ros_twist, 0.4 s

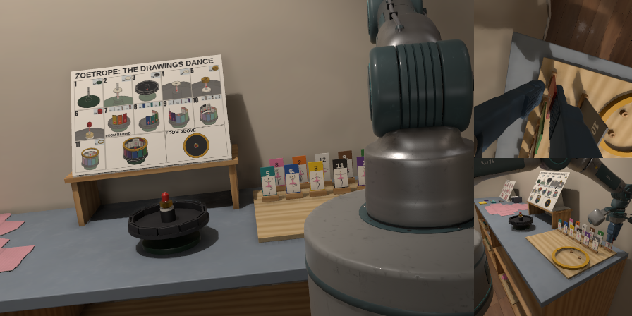R 768 -150 823, -1 0 -100, -100 -1 1, 15. Base. Camera -696 223 1213, 97 4 -23, 1 -99 -11

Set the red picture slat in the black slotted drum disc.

twist: {linear: {x: 0.002, y: -0.001, z: -0.023}, angular: {x: 0.00, y: 0.00, z: 0.00}}
gripper: {position: 0.015}
cmd_vel: {linear: {x: 0.000, y: 0.000}, angular: {z: 0.000}}
